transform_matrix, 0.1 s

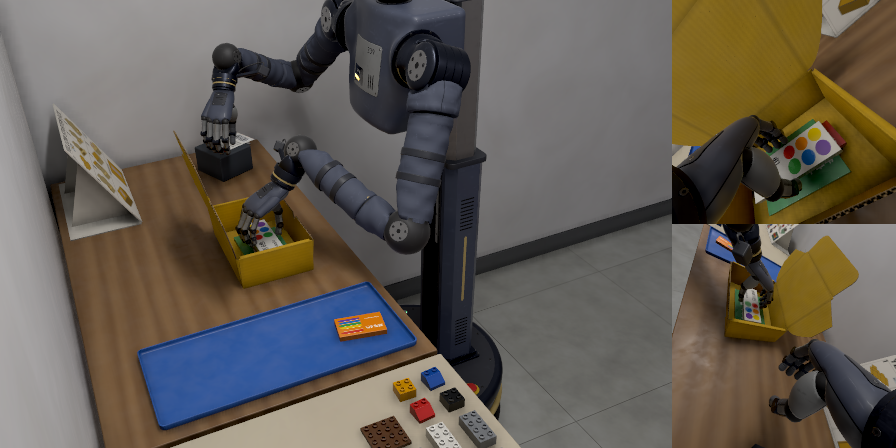R 405 -239 954, 0 0 -100, 58 81 0, 40, tips 15 19 124, 21 74 126, 4 74 126, -12 75 121, -27 77 109. L 423 45 845, 0 0 -100, -100 3 0, 57, tips 15 -10 124, 21 -81 125, 4 -81 125, -13 -81 121, -27 -78 109. Base. Camera 808 1440 1733, -32 -79 -52, -91 41 -5
right matrix: -0.813 0.582 -0.005 0.405 0.582 0.813 -0.002 -0.239 0.002 -0.005 -1.000 0.954; gripper: 0.040; thumb: 0.015 0.019 0.124; index: 0.021 0.074 0.126; middle: 0.004 0.074 0.126; ring: -0.012 0.075 0.121; little: -0.027 0.077 0.109
left matrix: -0.031 -1.000 -0.001 0.423 -1.000 0.031 0.004 0.045 -0.004 0.001 -1.000 0.845; gripper: 0.057; thumb: 0.015 -0.010 0.124; index: 0.021 -0.081 0.125; middle: 0.004 -0.081 0.125; ring: -0.013 -0.081 0.121; little: -0.027 -0.078 0.109
base: 0.000 0.000 0.000

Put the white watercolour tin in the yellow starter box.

right matrix: -0.813 0.582 -0.005 0.405 0.582 0.813 -0.003 -0.238 0.002 -0.005 -1.000 0.954; gripper: 0.041; middle: 0.005 0.075 0.126
left matrix: -0.031 -1.000 -0.001 0.423 -0.999 0.031 0.005 0.045 -0.005 0.001 -1.000 0.846; gripper: 0.072; thumb: 0.015 -0.002 0.124; index: 0.021 -0.090 0.125; middle: 0.004 -0.090 0.125; ring: -0.013 -0.091 0.121; little: -0.027 -0.092 0.108
